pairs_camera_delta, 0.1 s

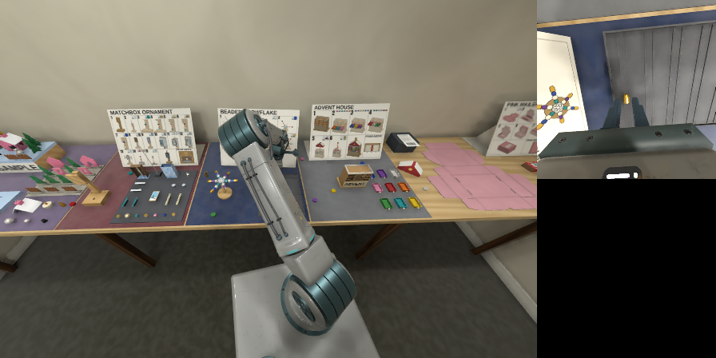R 37 -26 915, 0 67 74, 4 74 -67, 20. Base. Camera 712, 0 -66 -75

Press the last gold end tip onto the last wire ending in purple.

position x=+1 y=+1 z=+0 rotation rx=+0.0 ry=-0.1 rz=-0.2 | base forward=+0 left=+0 turn_left=+0.0
